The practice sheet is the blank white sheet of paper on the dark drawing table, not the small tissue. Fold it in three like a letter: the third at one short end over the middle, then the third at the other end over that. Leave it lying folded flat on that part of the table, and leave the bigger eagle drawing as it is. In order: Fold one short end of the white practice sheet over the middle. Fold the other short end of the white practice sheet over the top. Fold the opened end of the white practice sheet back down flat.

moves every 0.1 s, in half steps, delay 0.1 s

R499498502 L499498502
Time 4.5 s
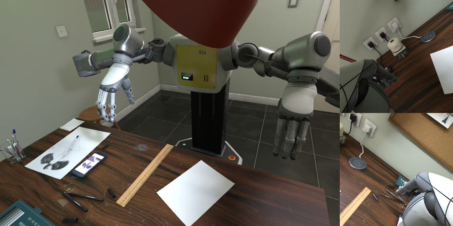C530 R454573388500600500453500412104t509490633i525612635m507613635r489613631e400551464 L569584351500600500547500588104t509510633i525388635m507387635r489387631e650581401

Li499500500m500502500
Li497500500m499521498r499511501
Li494500500m498547484r499545493
Li493500500m500559458r500564468
Lm501543454r501555443
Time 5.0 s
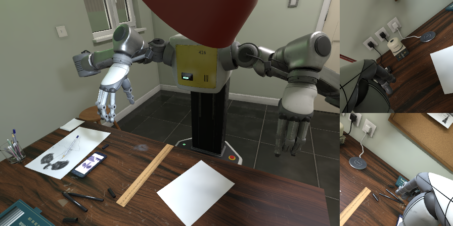C530 R454573388500600500453500412104t509490633i525612635m507613635r489613631e400551464 L569584351500600500547500588089t509510633i520388635m505423627r488417630e650581401

Li497500500m502519466r502526449
hold
Lm500501493
Lm500500495r500500497
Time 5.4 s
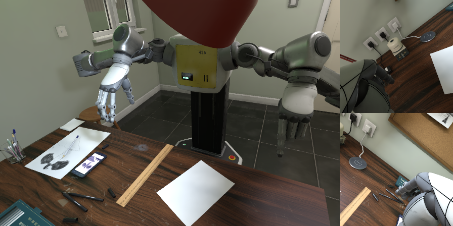C530 R454573388500600500453500412104t509490633i525612635m507613635r489613631e400551464 L569584351500600500547500588073t509510633i516388634m507453585r489457573e650581401

Rt501505501i500504499m500501500
Rt504527505i501516493m500510499r500504499
Rt511565500i503531482m499525495r498513496
Rt517594480i504537474m499538487r495532484
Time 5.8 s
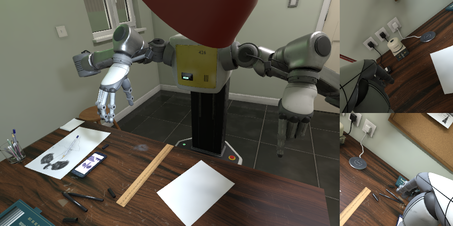C530 R454573388500600500453500412099t511505637i525621631m507619635r489615631e400551464 L569584351500600500547500588074t509510633i516388634m506453581r489457571e650581401

Rt517586466i503526478m498540478r494532482
Ri501512488m499522485r494528479
Ri500504495m499511490
Rt502508492i500504496m500506494
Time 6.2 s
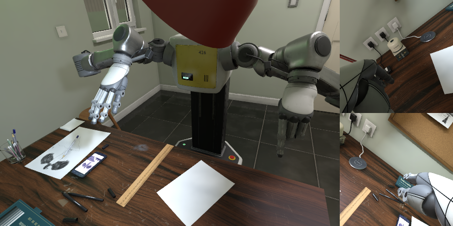C530 R454573388500600500453500412040t529599607i528650610m505660616r482652610e400551464 L569584351500600500547500588074t509510633i516388634m507453581r489457571e650581401

Rt501504495
R499498504t501503497r500501499 L499496504
R499488504i500503496e500492500 L499488504e498490499
R499474504e500478500 L500474504e498476499
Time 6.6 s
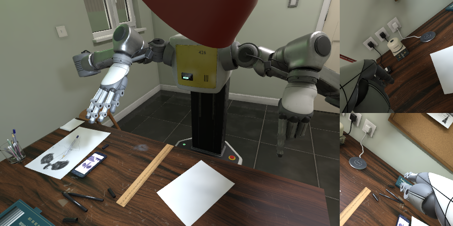C530 R454573388500600500453500412039t530604602i529653607m505666610r481656605e400551464 L569584351500600500547500588074t509510633i516388634m507453581r489457571e650581401

R500460504e500464500 L501460503e498464499
R500450504i501503496e501456498 L501448503e497454497
R499440502e501448498 L499438502e496444494
R499444502e501450498 L499442504e498448495
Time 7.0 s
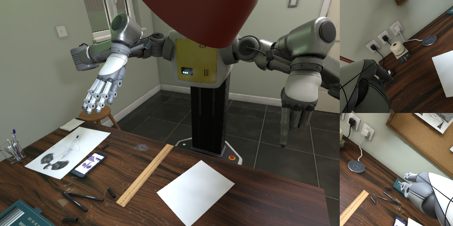C530 R454564388500600500453500412039t530605601i528653608m505666610r481656605e400544464 L569574351500600500547500588074t509510633i516388634m507453581r489457571e650574401

R499450502e501454498 L499448504e497452497
R499452502i500503496e501456498 L499452502e497456497
R499456504e500458500 L499456502e499458497
R499460504e500464500 L499460504e499462497
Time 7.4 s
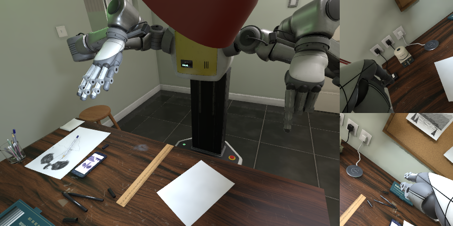C530 R454553388500600500453500412039t530605601i529653607m505666610r481656605e400533464 L569564351500600500547500588074t509510633i516388634m507453580r489457571e650563401

R499464504e501468498 L499464504e496466499
R499460502e501462498 L499458502e496462499
R501462503e500462500 L499460502e497462501
R500470504e500468500 L499470504e499468502
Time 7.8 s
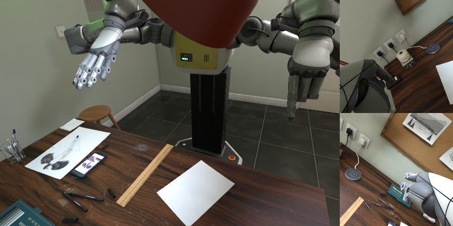C530 R454545388500600500453500412039t530605601i529653607m505666610r481656605e400525464 L569556351500600500547500588074t509510633i516388634m507453580r489457571e650555401

R499486504 L500486504
hold
hold
hold
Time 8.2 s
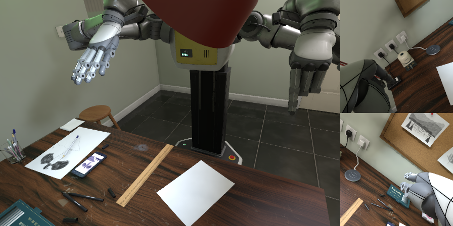C530 R454543388500600500453500412039t530605601i529653607m505666610r481656605e400521464 L569553351500600500547500588074t509510633i516388634m507453580r489457571e651551402

L499496504
R500496504
R498520516499486504500e486504520 L482514504500504500500
R497560537497462509500e465526553 L451546501500510500500
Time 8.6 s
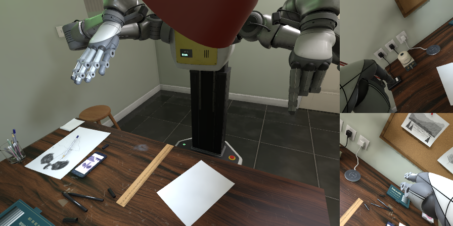C530 R454543388500600500454500411039t530605601i529653607m505666610r481656605e400521464 L569554351500600500547500588074t509510633i516388634m507453580r489457571e650551401

R495592556497444514500 L423568500498514499500
R492602563496438516500 L413576500497514501500
R494602562496436516500 L415576501497514501500
R496602563496436516500 L419578500499514502500
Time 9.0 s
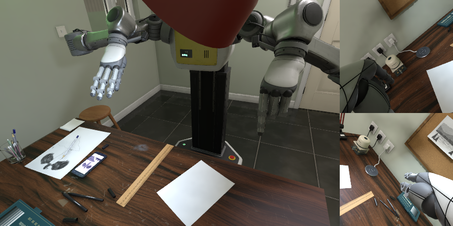C530 R452561399489599495492495400039t530605601i528653607m505666610r481656605e392530478 L553568350500600500556500583074t509510633i516388634m507453580r489457571e643558397

R496602563496436516500 L419576500499516502500
R494604562496438516500e481540598 L419578500497516501500
R494604562496438516500e484524594 L417578499497516503500
R494604564496438516500e487508587 L417578499497514503500
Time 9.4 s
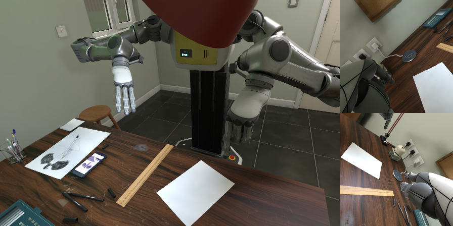C530 R451583411481597486538494408039t530605601i528653607m505666610r481656605e386541499 L536585350500600500565500576074t509510633i516388634m507453580r489457571e631569394

R494604564496436516500 L419578500497514501500
R494604562498436516500 L419578500497516501500
R495580549498452510500 L422576499499514504500
R497540525499476504500 L426576498499514504500
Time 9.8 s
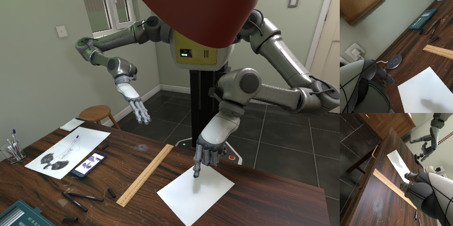C530 R449604423478594474575499434039t530605601i529653607m505666610r481656605e384543515 L519602349500600499573501569074t509510633i516388634m507453580r489457571e618579394

L441574499497512501500
R502498501 L466572500497506501500
L487556501
L497526501
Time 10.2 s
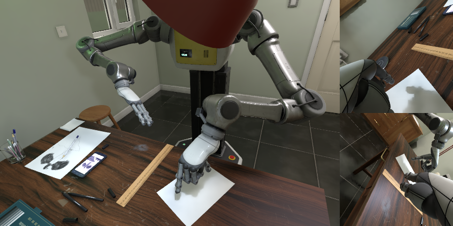C530 R449607424479594473579499438039t530605601i528653607m505666610r481656605e384542518 L508617349499600499577501564074t509510633i516388634m507453580r489457571e609587395

hold
hold
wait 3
R503498503
L504498501
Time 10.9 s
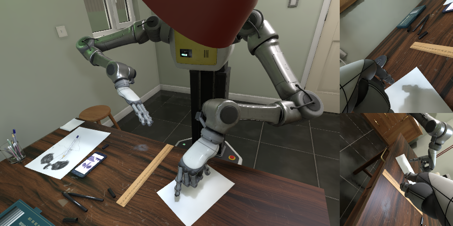C530 R449607424479594473578499438039t530605601i528653607m505666610r481656605e384542518 L508619349499600498577502564074t509510633i516388634m507453580r489457571e608589397

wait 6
R502498501
hold
hold
hold
L499514502500502500500
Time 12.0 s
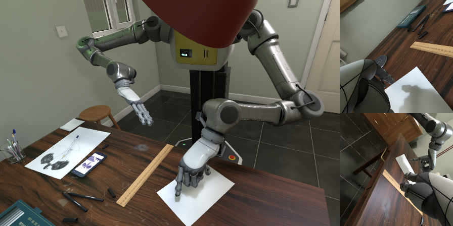C530 R449607424479594473578499438039t530605601i528653607m505666610r481656605e384542518 L508619349499600498577502564074t509510633i516388634m507453580r489457571e609588397

L497528501
L497532501
L499526502
L501522503
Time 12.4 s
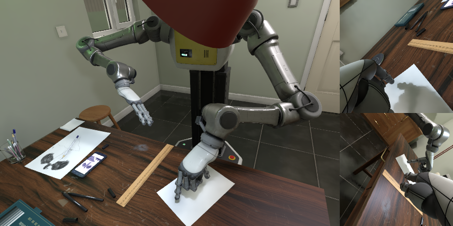C530 R449607424479594473578499438039t530605601i528653607m505666610r481656605e384542518 L508624349499600499577502563074t509510633i516388634m507453580r489457571e608590398

L501518503
hold
hold
L502502501
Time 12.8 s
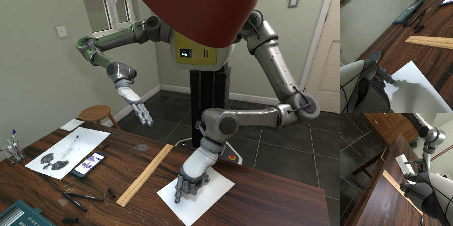C530 R449607424479594473578499438039t530605601i528653607m505666610r481656605e384542518 L507627349499600499577502563074t509511633i516388634m507453580r489457571e608592400

hold
hold
L503502514499492502500
L508502535499482502500
L509502550499476502500
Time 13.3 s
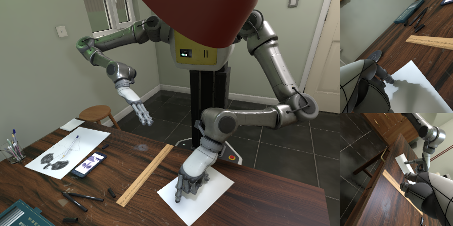C530 R449607424479594473578499438039t530605601i528653607m505666610r481656605e384542518 L508627350499600499575502566074t509511633i516388634m507453580r489457571e608592400

L510502555500474500500t500499500
L510504555500472500500
L510504555500472500500t500499500
L510504555498474499500t500499501
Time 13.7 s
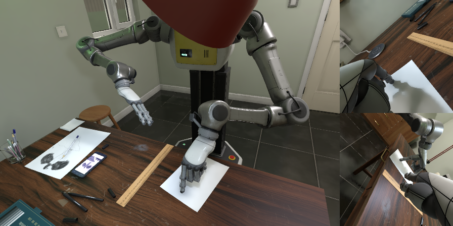C530 R449607424479594473578499438039t530605601i528653607m505666610r481656605e384542518 L510627361499600499561502579074t509510633i516388634m507453580r489457571e607599408

L508502554497474501500
L506502541499478502500
L505504521t500498500
L502494507
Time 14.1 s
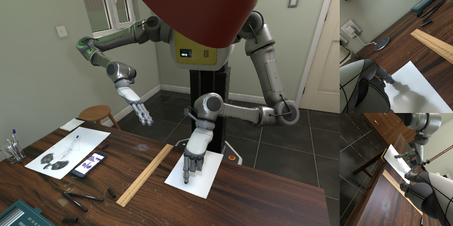C530 R449607424479594473579499438039t530605601i528653607m505666610r481656605e384542518 L511627370499600498547502588074t509510633i516388634m507453580r489457571e604606416

L501476503
L502470501
Lt500501500
L502494501
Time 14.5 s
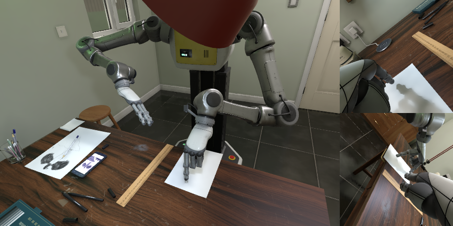C530 R449607424479594473579499438039t530605601i528653607m505666610r481656605e384542518 L511624370499600498547502588072t509509633i516388634m507453580r489457571e603606415

Lt500501500
hold
L501494503t501495501i500506501
L504480506498500499500t501491501i500509501
L508470514496500500500t502489501i500512501
